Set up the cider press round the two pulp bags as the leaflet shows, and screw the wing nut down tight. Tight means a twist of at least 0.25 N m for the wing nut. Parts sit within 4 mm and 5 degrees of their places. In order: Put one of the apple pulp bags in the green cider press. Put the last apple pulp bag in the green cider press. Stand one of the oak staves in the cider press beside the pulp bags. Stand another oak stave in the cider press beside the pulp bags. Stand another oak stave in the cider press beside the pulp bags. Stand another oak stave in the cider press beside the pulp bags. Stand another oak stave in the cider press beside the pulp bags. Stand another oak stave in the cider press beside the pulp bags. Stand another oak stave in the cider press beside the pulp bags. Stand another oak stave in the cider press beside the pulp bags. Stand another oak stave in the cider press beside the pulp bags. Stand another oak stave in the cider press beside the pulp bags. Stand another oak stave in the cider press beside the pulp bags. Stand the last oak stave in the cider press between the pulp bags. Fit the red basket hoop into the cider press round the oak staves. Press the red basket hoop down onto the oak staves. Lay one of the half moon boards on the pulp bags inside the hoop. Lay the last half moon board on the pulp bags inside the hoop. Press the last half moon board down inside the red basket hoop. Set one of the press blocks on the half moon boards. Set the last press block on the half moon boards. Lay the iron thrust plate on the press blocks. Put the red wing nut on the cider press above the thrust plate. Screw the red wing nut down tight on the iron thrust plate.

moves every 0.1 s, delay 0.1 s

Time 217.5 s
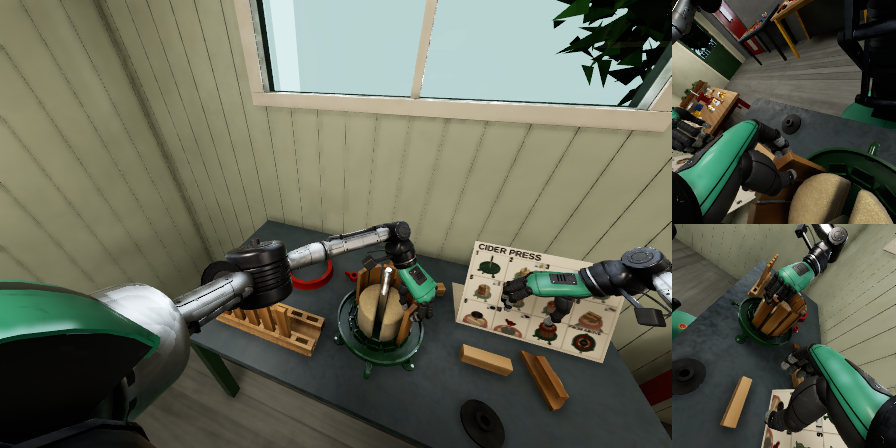C536 R617625328500600500415500552066t515506624i521587626m504587626r487587622l473589609e605570244 L550635337501600502439499579021t515472625i524436625m507436625r490458557l478458551e470571314

Lt500504500r500500504l500501503
Lr500500504
Lm500499500r500500502l500500502
L499495500r500500502
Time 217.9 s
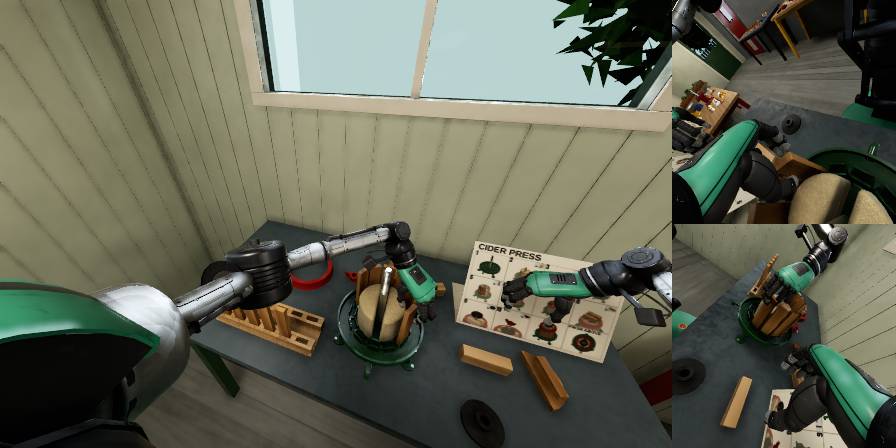C536 R617625328500600500415500552066t515506624i521587626m504587626r487587622l473589609e605570244 L550635337501600502439499579036t515479624i524428625m506428625r490459563l478460556e470571314

L499488499r500500502
L499480499l501500502
L499475498499499500500r500501501
L499481498
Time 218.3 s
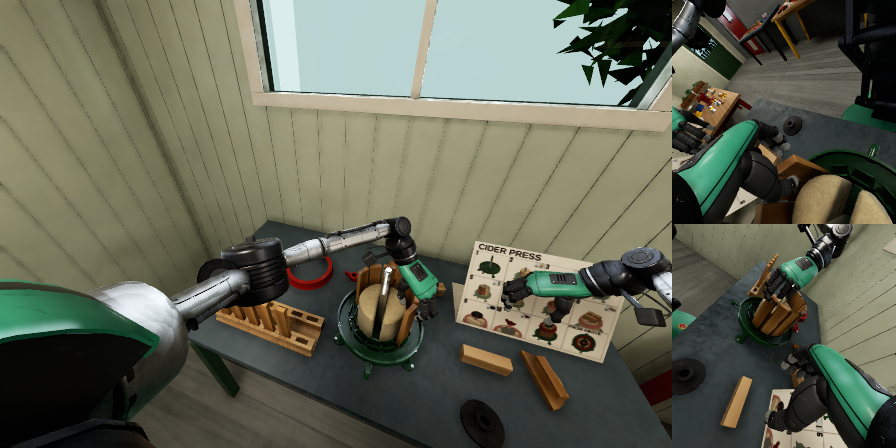C536 R617625328500600500415500552066t515506624i521587626m504587626r487587622l473589609e605570244 L550630337501600502439499579037t515479624i524428625m506428625r490459565l478460558e468570315

hold
L500499500
hold
hold
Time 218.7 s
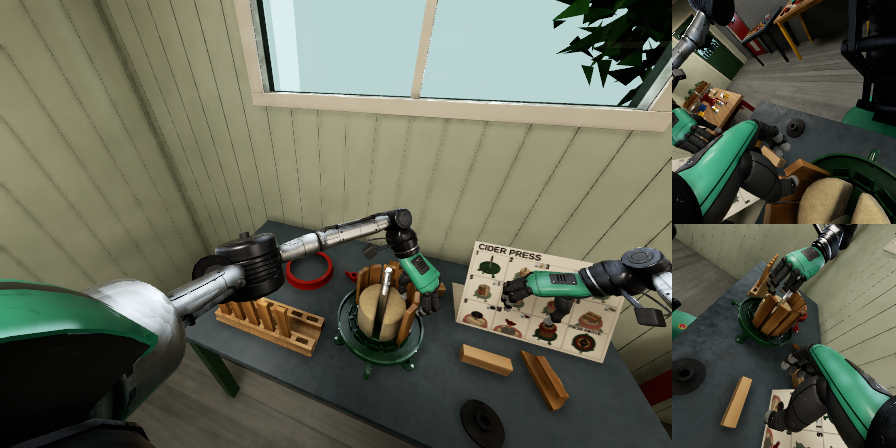C536 R617625328500600500415500552066t515506624i521587626m504587626r487587622l473589609e605570244 L550626337501600501439500579037t515479624i524428625m506427625r490460566l479460559e466569316

hold
L494494495500495500500
L488490490500490500500
L482491488500486500500
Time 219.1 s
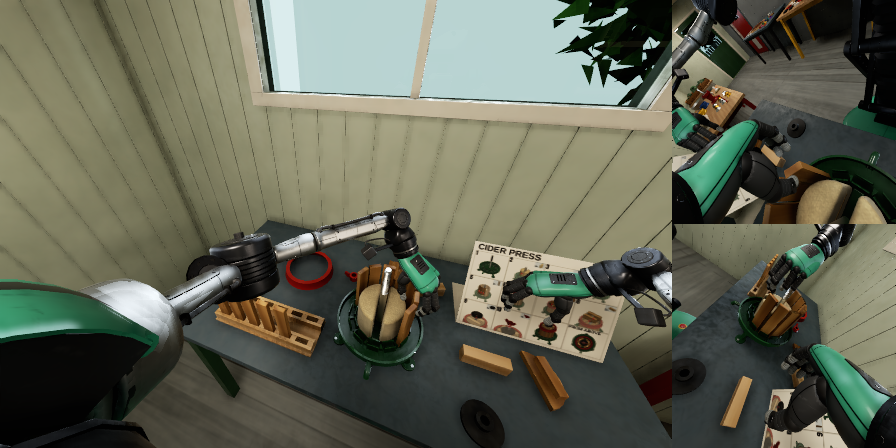C536 R617625328500600500415500552066t515506624i521587626m504587626r487587622l473589609e605570244 L548624335501600502435500576037t515479624i524428625m506427625r490460566l479460559e463569316

L479494486500484500500
L476497490500483500500
L474498495499483500500e458499496
L473499498499483500500
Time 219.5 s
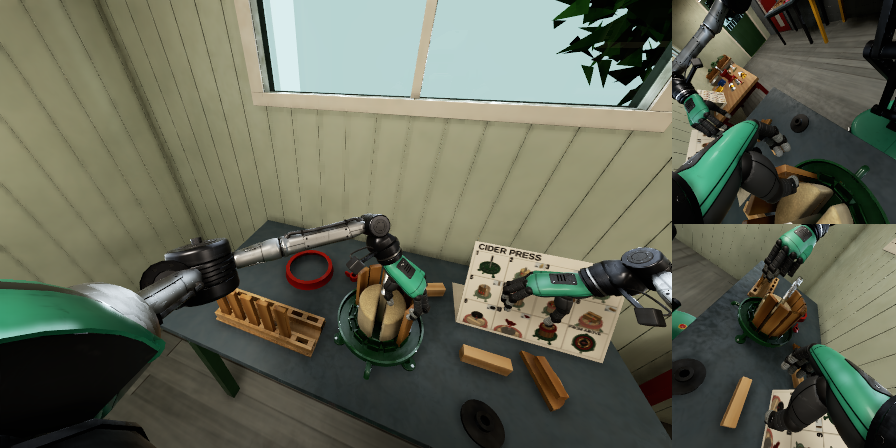C536 R617625328500600500415500552066t515506624i521587626m504587626r487587622l473589609e605570244 L539622331501600502418499558037t515479624i524428625m506427625r490460566l479460559e446572317

L474501500499483500500
L474502503499483499500
L474502505500484499500
L474501506500484500500
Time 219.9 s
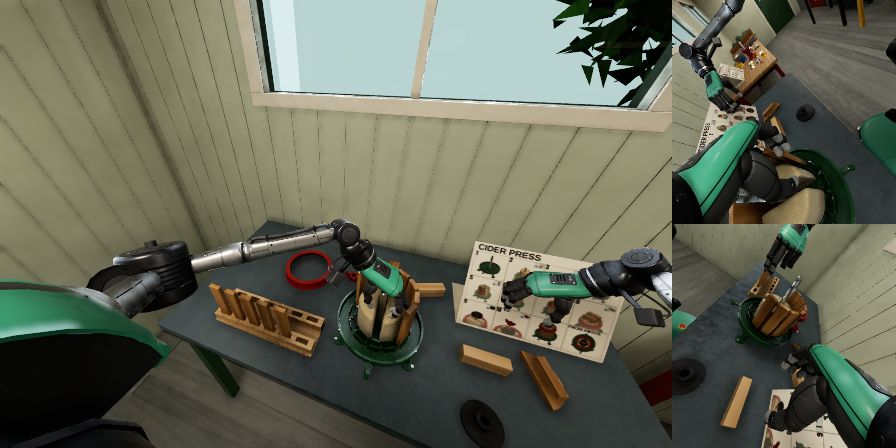C536 R617625328500600500415500552066t515506624i521587626m504587626r487587622l473589609e605570244 L527622332501600502406500535037t515479624i524428625m506427625r490460566l479460559e429571314

L474501507499483500500
L473503507499483500500
L473503506500483500500
L473503506500483500500
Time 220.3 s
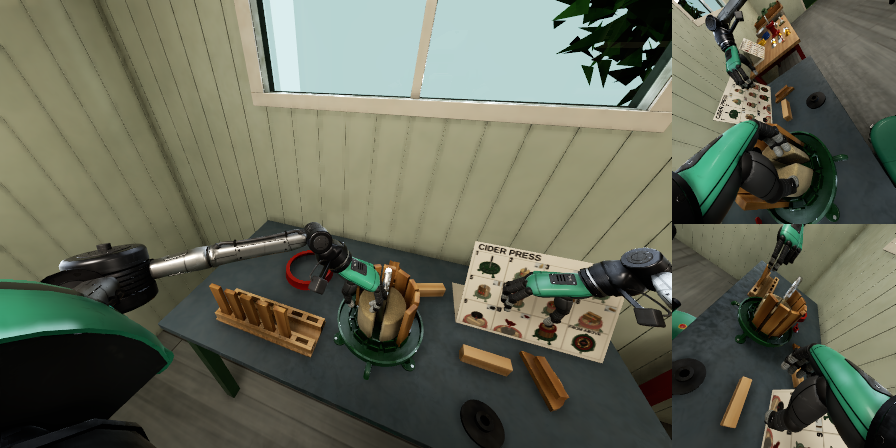C536 R617625328500600500415500552066t515506624i521587626m504587626r487587622l473589609e605570244 L516623335501600501400501510037t515479624i524428625m506427625r490460566l479460559e416568309

L473503506500483500500
L473504506500484500500
L473503507499484500500
L474503507499483500500
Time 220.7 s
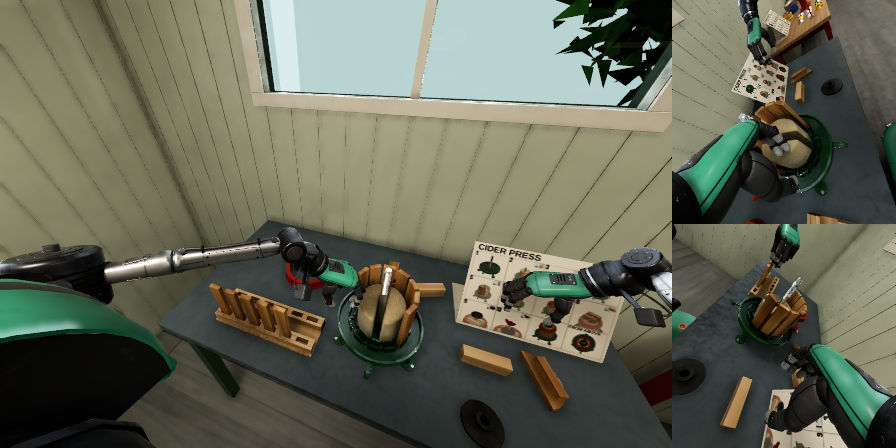C536 R617625328500600500415500552066t515506624i521587626m504587626r487587622l473589609e605570244 L504625338501600501401501484037t515479624i524428625m506427625r490460566l479460559e404563303

L474502507500483501500
L473502507500483501500
L473502506500483500500
L474501506500483500500
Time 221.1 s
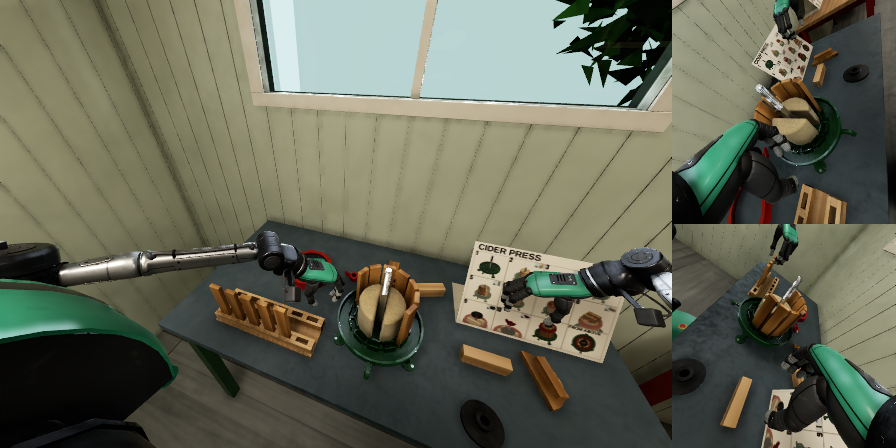C536 R617625328500600500415500552066t515506624i521587626m504587626r487587622l473589609e605570244 L492626341500600501409500459037t515479624i524428625m506427625r490460566l479460559e396558298

L474501506500483500500
L474502506500483500500
L474503506500484500500
L474504507499483500500
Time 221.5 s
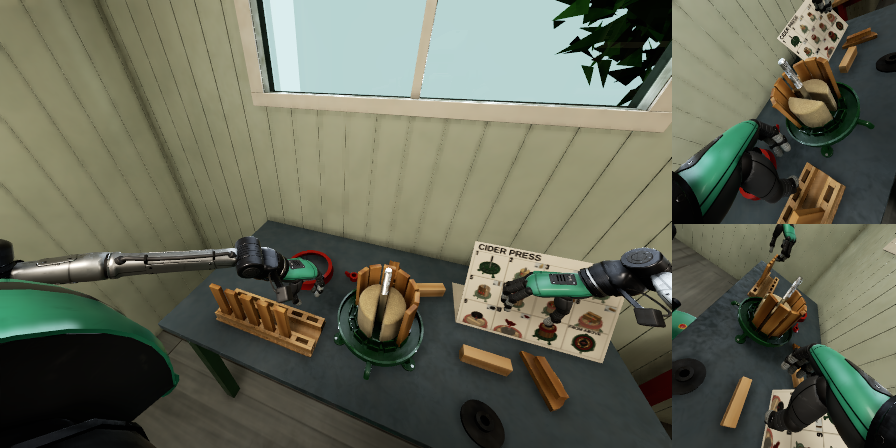C536 R617625328500600500415500552066t515506624i521587626m504587626r487587622l473589609e605570244 L481626344500600501422501437037t515479624i524428625m506427625r490460566l479460559e391551293

L475505507499483500500
L476509506500483500500
L477512505500483501500
L477513505500483501500
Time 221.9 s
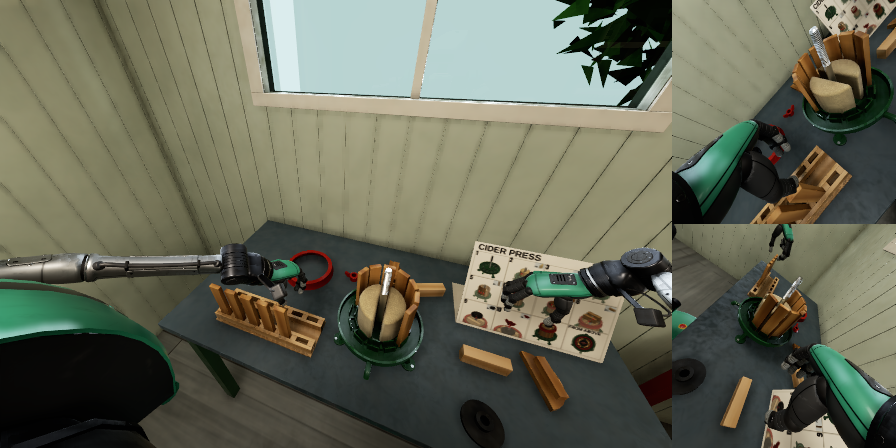C536 R617625328500600500415500552066t515506624i521587626m504587626r487587622l473589609e605570244 L470630347501600500441500419037t515479624i524428625m506427625r490460566l479460559e388546289

L478513506500484500500
L481515505500486500500
L486518503500489500500
L493521502500494500500
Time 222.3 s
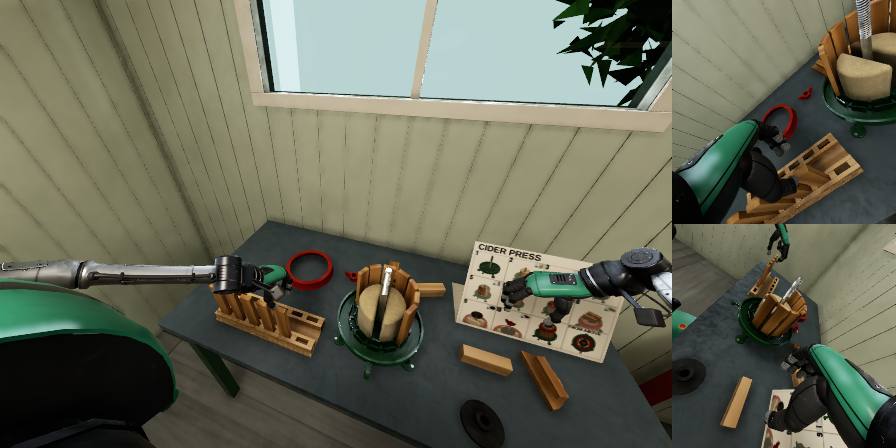C536 R617625328500600500415500552066t515506624i521587626m504587626r487587622l473589609e605570244 L461636349500600500461500408037t515479624i524428625m506427625r490460566l479460559e387546288

L497523501
L500524500
L500523499
L500518499
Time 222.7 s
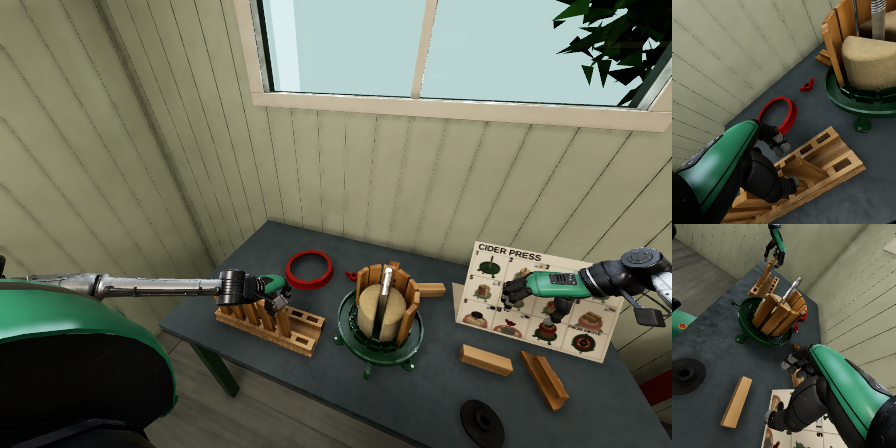C536 R617625328500600500415500552066t515506624i521587626m504587626r487587622l473589609e605570244 L460648349500600500464500407037t515479624i524428625m506427625r490460566l479460559e389553289

L500512500
L500506500
hold
hold
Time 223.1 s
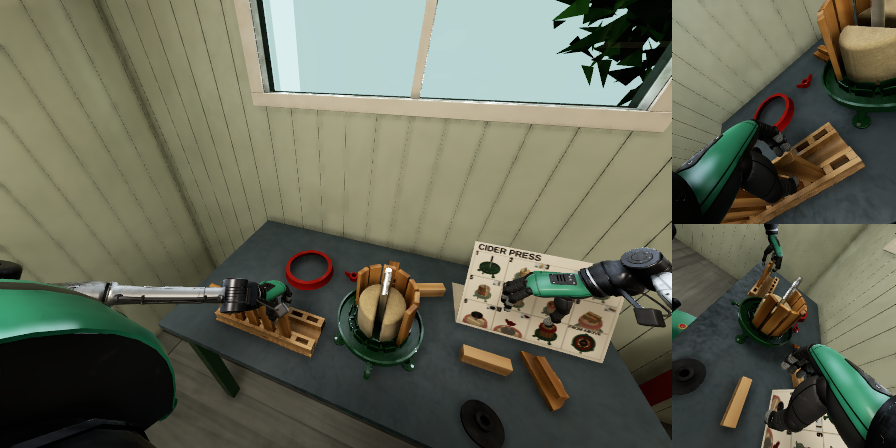C536 R617625328500600500415500552066t515506624i521587626m504587626r487587622l473589609e605570244 L460651349500600500464500407037t515479624i524428625m506427625r490460566l479460559e390555290

Lt500497500i500502500m500503500
Lt500495500i500504500m500505500
Lt500495500m500505500
Lt500496500i500504500m500505500
Lt500496500i500504500m500505500
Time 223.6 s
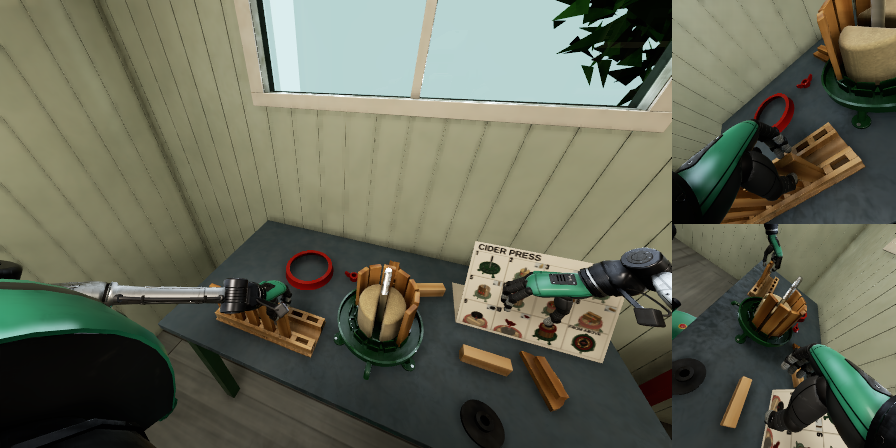C536 R617625328500600500415500552066t515506624i521587626m504587626r487587622l473589609e605570244 L460651349500600500464500407028t515474624i524431625m506432625r490460566l479460559e390555290

Lt500496500i500504500m500505500
Lt500496500i500504500m500505500
Lt500496500i500504500m500505500
Lt500496500i500504500m500505500
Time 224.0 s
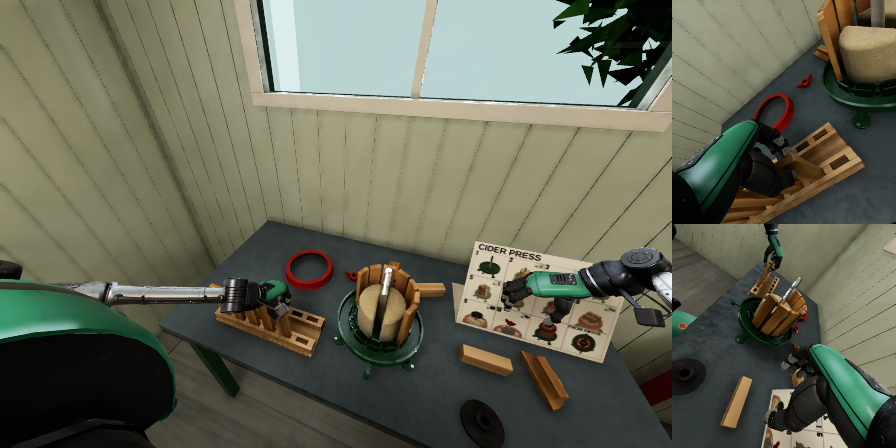C536 R617625328500600500415500552066t515506624i521587626m504587626r487587622l473589609e605570244 L460651349500600500464500407017t515470624i524436625m506439625r490460566l479460559e390555290

Lt500496500i500504500m500505500
Lt500501500i500504500m500501500
Li500504500
Li500504500
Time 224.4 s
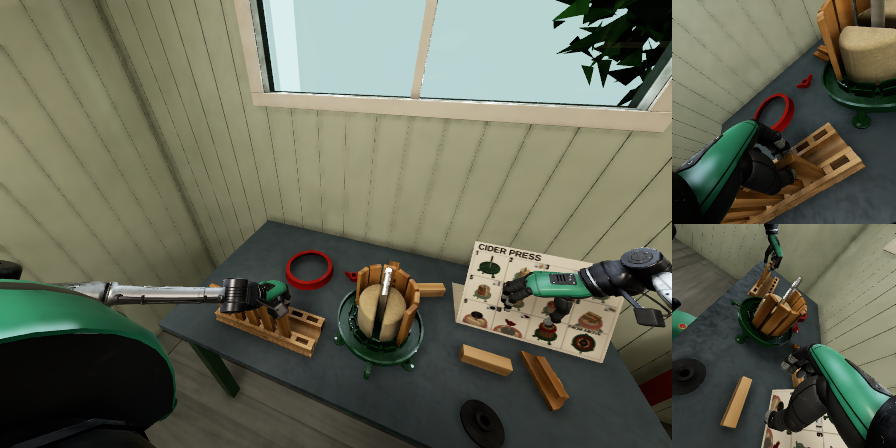C536 R617625328500600500415500552066t515506624i521587626m504587626r487587622l473589609e605570244 L460651349500600500464500407013t515469625i524441625m506442626r490460566l479460559e390555290

Lt500499500i500505500
Lt500493499i499501500m500503499
Lt501485496i499504498m500506497r500500498l500500498
Lt502478492i498508496m499509495r500500497
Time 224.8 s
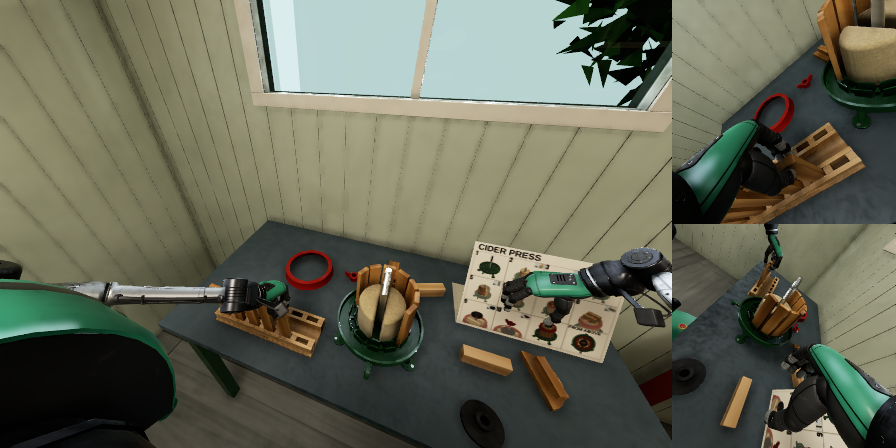C536 R617625328500600500415500552066t515506624i521587626m504587626r487587622l473589609e605570244 L460651349500600500464500407011t515469625i524443626m506442625r490460566l479460559e390555290

L500499500t502478492i498510495m499510495r500500497l501500497
L500492499i498511496m499511496r500500497
L501482499r500500497l501500498
L501474500m499511495r500500497l500500498
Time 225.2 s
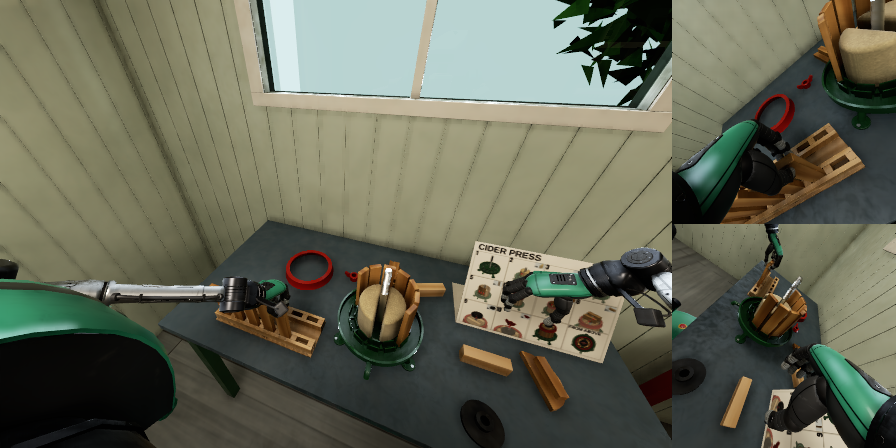C536 R617625328500600500415500552066t515506624i521587626m504587626r487587622l473589609e605570244 L460649349500600500464500407009t515467624i524443625m506443625r490460562l479460556e390554289

L500469500r500500497l500500498
L499466501
L500466501r500499497l500499498
L502471501500502500500
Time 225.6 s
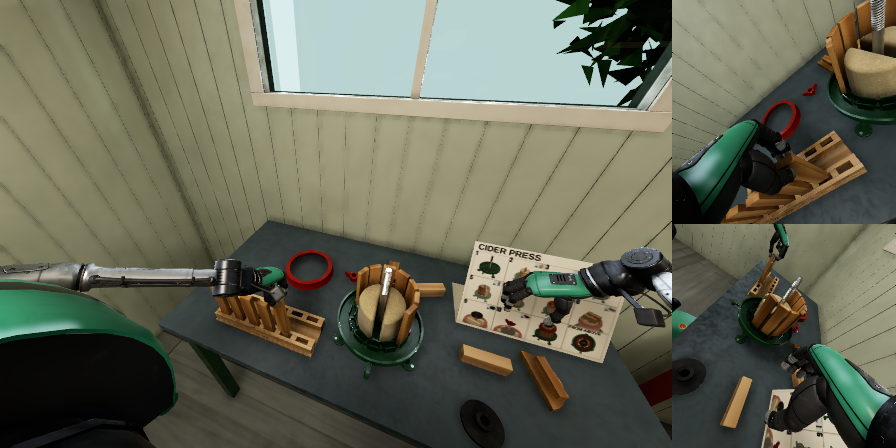C536 R617625328500600500415500552066t515506624i521587626m504587626r487587622l473589609e605570244 L460635349500600500464500407009t515467624i524443625m506443625r490460559l479460554e387546288

L506477501500505500500
L510485502500510501500r500499499l500499499
L514492504501514501500
L516497503501516500500
